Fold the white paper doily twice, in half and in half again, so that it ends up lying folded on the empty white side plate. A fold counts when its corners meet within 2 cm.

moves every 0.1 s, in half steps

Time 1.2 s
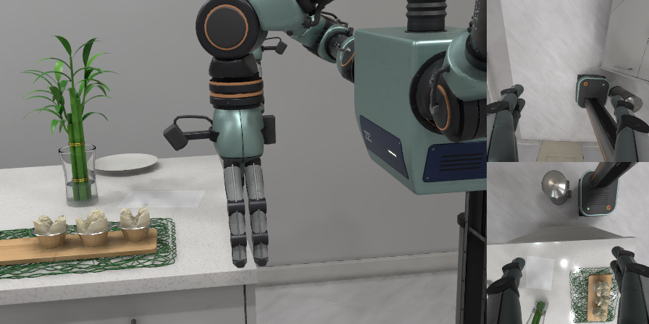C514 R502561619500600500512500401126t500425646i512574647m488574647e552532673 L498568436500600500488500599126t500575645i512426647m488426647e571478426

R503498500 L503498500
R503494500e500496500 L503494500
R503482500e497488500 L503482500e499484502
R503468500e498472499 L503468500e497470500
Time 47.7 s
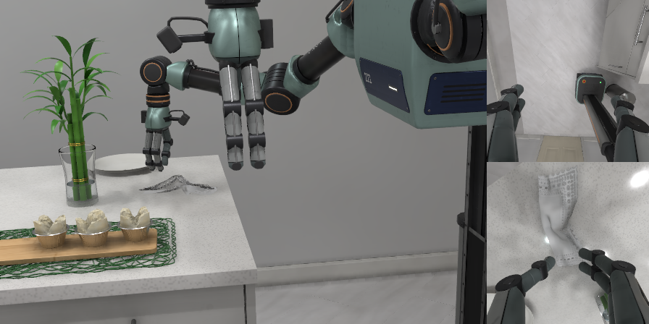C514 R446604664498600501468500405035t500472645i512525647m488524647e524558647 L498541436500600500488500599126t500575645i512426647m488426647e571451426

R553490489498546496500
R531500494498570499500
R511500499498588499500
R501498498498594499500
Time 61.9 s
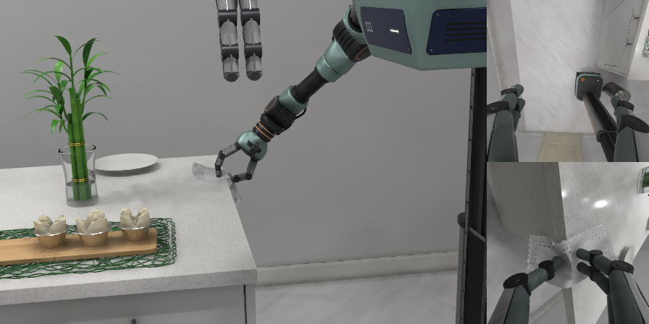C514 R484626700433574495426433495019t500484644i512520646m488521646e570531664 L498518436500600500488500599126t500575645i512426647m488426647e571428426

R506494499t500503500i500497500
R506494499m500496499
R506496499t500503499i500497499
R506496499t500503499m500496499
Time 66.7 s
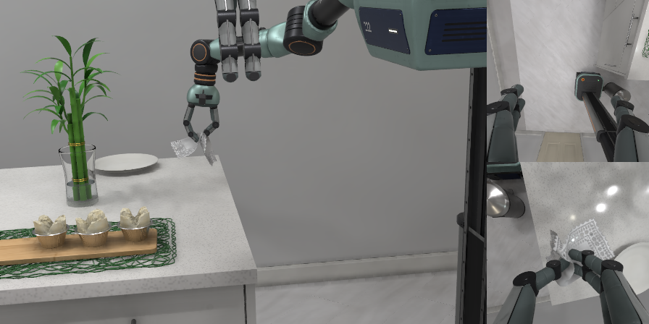C514 R467598708487599499401487493000t500494643i512509645m488509645e538526661 L498518436500600500488500599126t500575645i512426647m488426647e571428426

hold
hold
R475492470499500517500t500505498m500495499
R452488441499500533500t500504499i500497499m500496499
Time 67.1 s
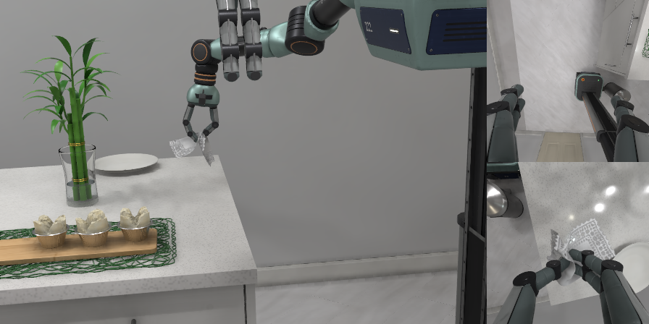C514 R465598706482598499402482493000t500494643i512509645m488509645e540526662 L498518436500600500488500599126t500575645i512426647m488426647e571428426

R452488423497500539500t500503499i500498499m500497499
R460492416495500537500m500497499
R466500411495500537500
R472506408495500537500t500502499
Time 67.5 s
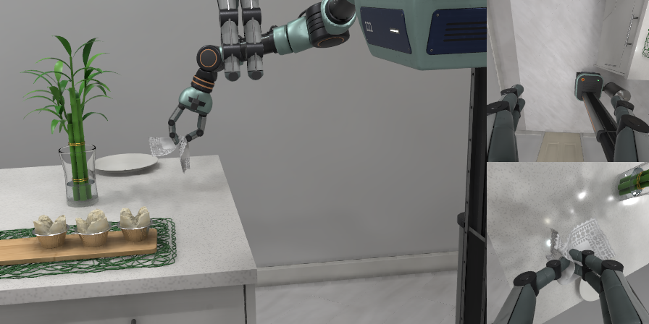C514 R454597689456590498410456493000t500494644i512509645m488509645e553522667 L499518436500600500488500599126t500575645i512426647m488426647e571428426

R480512407494500539500m500498499
R489518412495500537500i500498500
R507522444497500523500
R524522480
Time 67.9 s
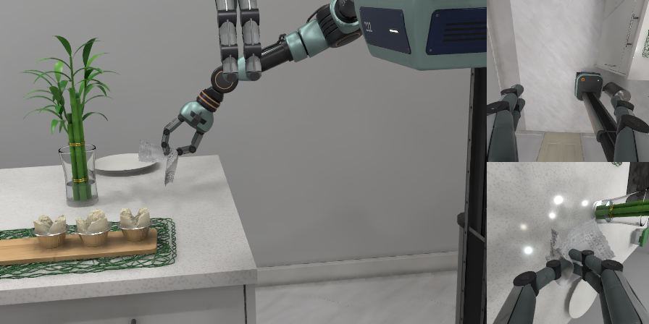C514 R451601673437577496423437495000t500494644i512509646m488509645e560523668 L498518436500600500488500599126t500575645i512426647m488426647e571428426

R533522501498500499500m500498500
R537522505501498493500
R539520506500498487500
R540520504501500483500
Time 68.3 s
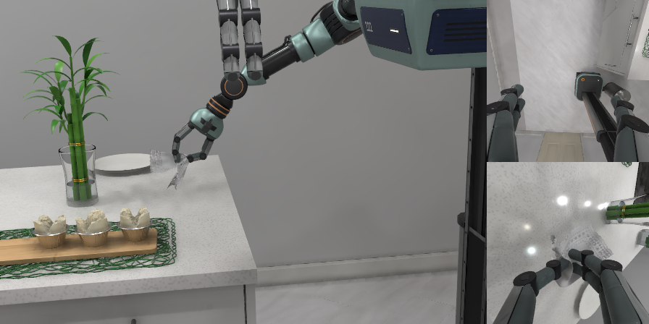C514 R458606673440580496420440494000t500494644i512509646m488510646e562520669 L498518436500600500488500599126t500575645i512426647m488426647e571428426

R539522503502500478500
R534524502503500477500
R530526504502500476500
R527526504501500473500
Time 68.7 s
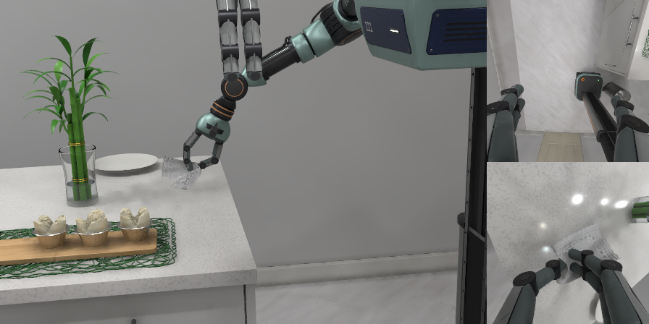C514 R466612674454589497412454494000t500493644i512509646m488510646e562522668 L498518436500600500488500599126t500575645i512426647m488426647e571428426

R526524503503500471500t500503499
R522522502503500474500
R513514500501500483500
R506504499
